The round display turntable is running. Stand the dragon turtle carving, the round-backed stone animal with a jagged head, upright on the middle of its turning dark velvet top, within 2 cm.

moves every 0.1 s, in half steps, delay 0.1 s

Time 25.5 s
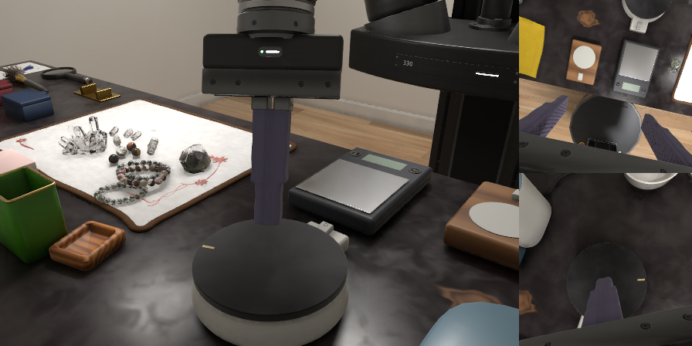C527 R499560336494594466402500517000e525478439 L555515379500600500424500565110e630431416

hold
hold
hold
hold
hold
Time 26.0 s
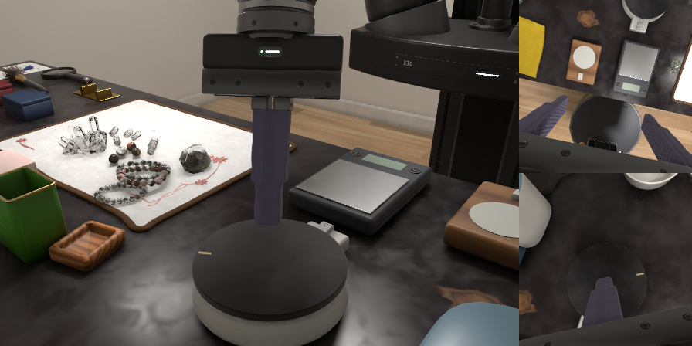C527 R499560336494594466402500517000e525478439 L555515379500600500424500565110e630431416

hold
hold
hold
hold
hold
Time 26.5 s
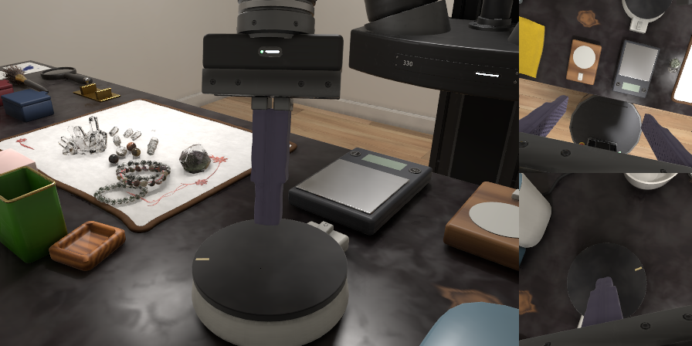C527 R499560336494594466402500517000e525478439 L555515379500600500424500565110e630431416

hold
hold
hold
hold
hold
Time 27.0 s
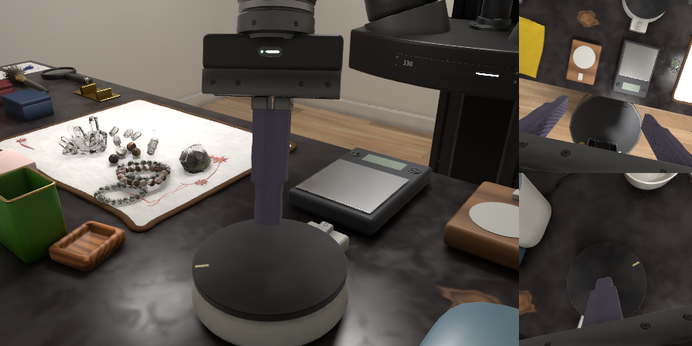C527 R499560336494594466402500517000e525478439 L555515379500600500424500565110e630431416

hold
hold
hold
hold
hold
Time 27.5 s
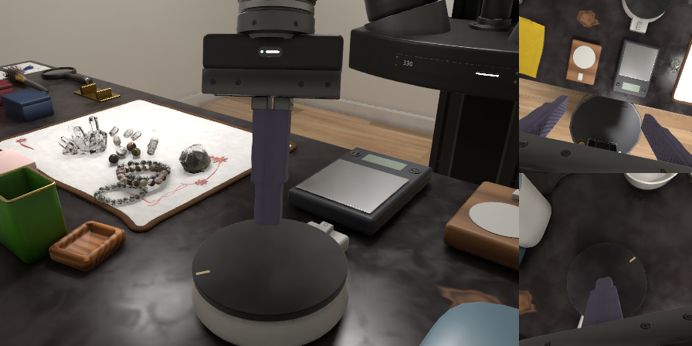C527 R499560336494594466402500517000e525478439 L555515379500600500424500565110e630431416

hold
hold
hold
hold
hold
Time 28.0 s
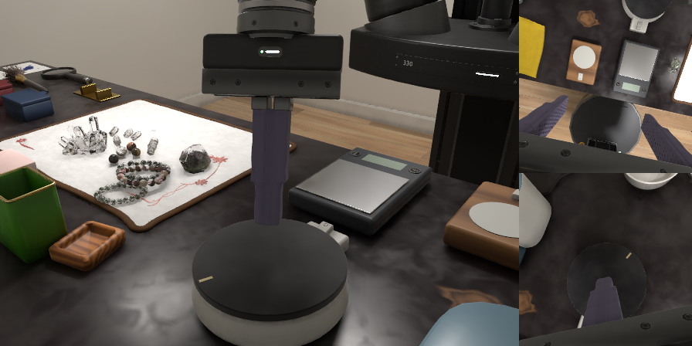C527 R499560336494594466402500517000e525478439 L555515379500600500424500565110e630431416

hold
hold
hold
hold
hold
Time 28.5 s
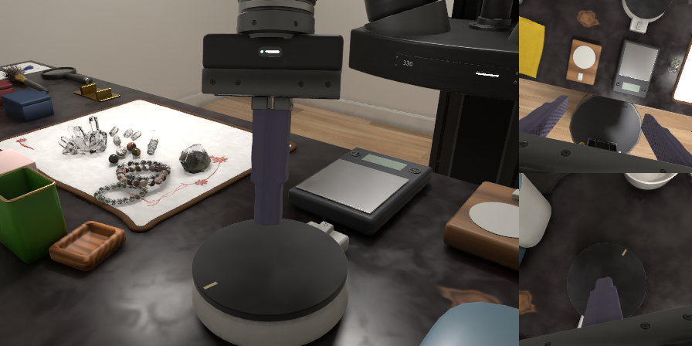C527 R499560336494594466402500517000e525478439 L555515379500600500424500565110e630431416

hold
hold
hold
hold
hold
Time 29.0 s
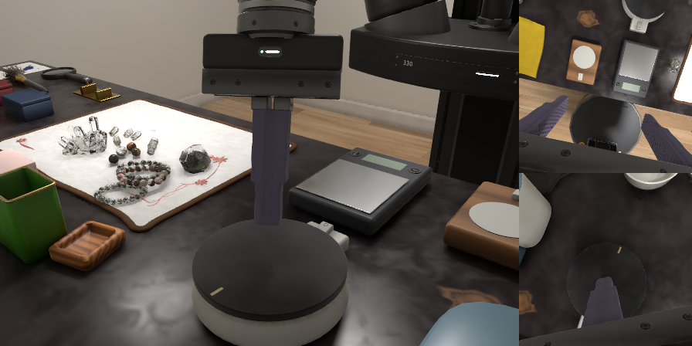C527 R499560336494594466402500517000e525478439 L555515379500600500424500565110e630431416

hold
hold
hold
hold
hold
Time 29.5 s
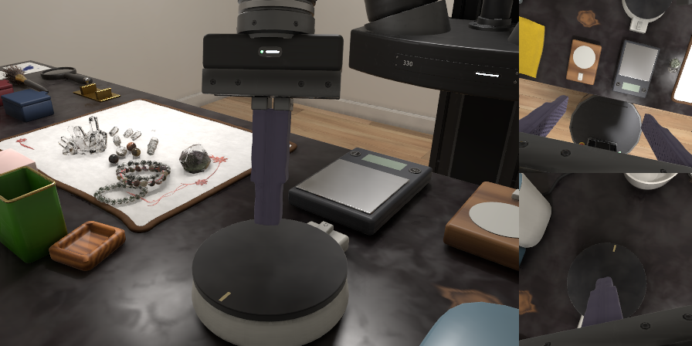C527 R499560336494594466402500517000e525478439 L555515379500600500424500565110e630431416

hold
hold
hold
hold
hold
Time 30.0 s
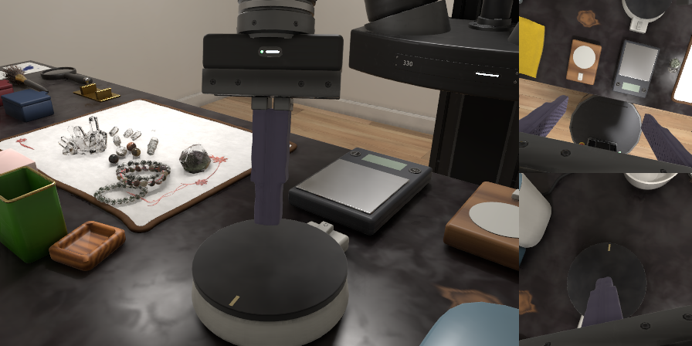C527 R499560336494594466402500517000e525478439 L555515379500600500424500565110e630431416

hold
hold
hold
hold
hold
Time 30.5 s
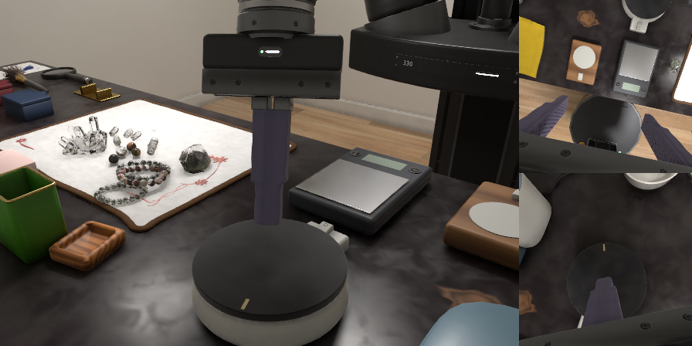C527 R499560336494594466402500517000e525478439 L555515379500600500424500565110e630431416

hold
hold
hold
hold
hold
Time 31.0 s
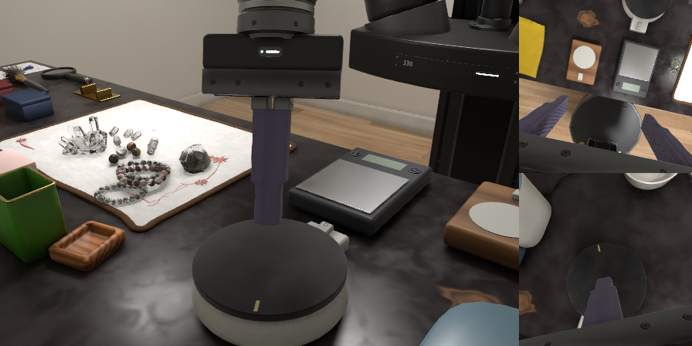C527 R499560336494594466402500517000e525478439 L555515379500600500424500565110e630431416

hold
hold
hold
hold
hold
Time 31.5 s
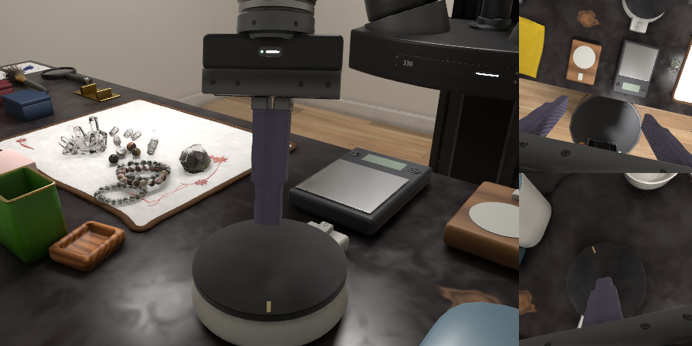C527 R499560336494594466402500517000e525478439 L555515379500600500424500565110e630431416

hold
hold
hold
hold
hold
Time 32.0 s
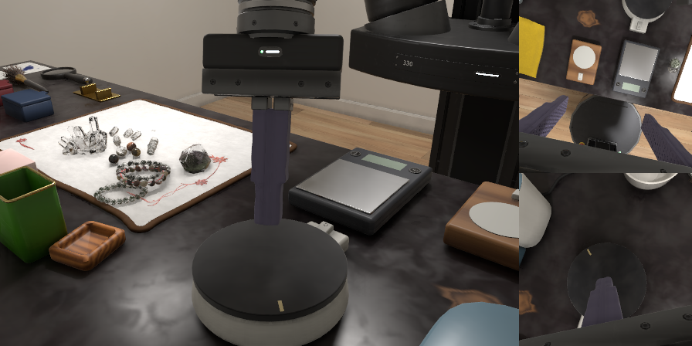C527 R499560336494594466402500517000e525478439 L555515379500600500424500565110e630431416

hold
hold
hold
hold
hold
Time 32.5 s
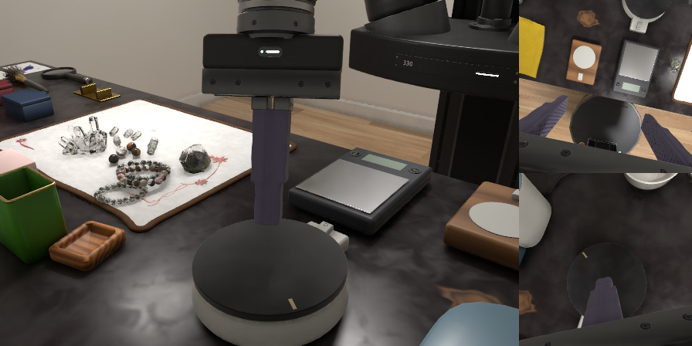C527 R499560336494594466402500517000e525478439 L555515379500600500424500565110e630431416

hold
hold
hold
hold
hold
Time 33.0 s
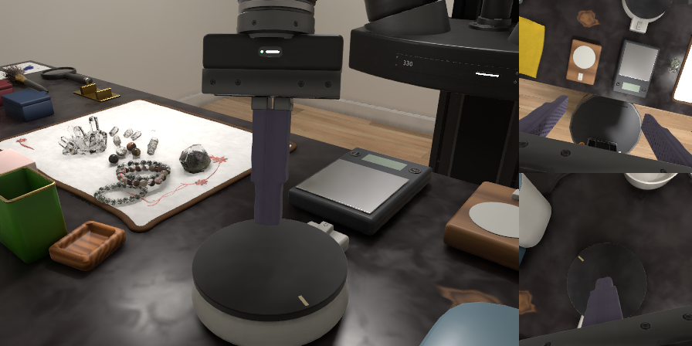C527 R499560336494594466402500517000e525478439 L555515379500600500424500565110e630431416

hold
hold
hold
R497498524494494500540
R497496548490486501540
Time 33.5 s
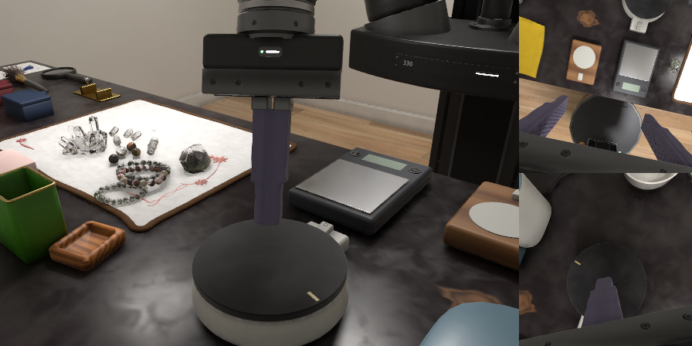C527 R499560336494594466402500517000e525478439 L555515379500600500424500565110e630431416

R494494568484478501540
R495496580480472501540
R495498590476468499540
R498502596474462496540 L500498502
R498504596472460494540
